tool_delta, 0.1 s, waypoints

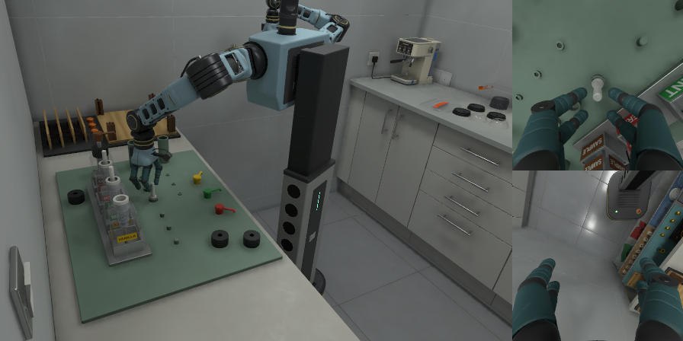R 87 388 1836, 0 100 0, -60 0 -80, 112, tips 19 -66 131, 19 66 131, -19 66 131, -19 -66 131. L -310 664 1082, 0 100 0, -29 0 -96, 28, tips 19 22 131, 19 -22 131, -19 -22 131, -19 22 131. Base. Camera 736, 3 48 88, 100 -6 0

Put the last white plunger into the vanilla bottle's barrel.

R500500500 L500500499499498500490t500495500i500505500m500505500r500495500 B500500500
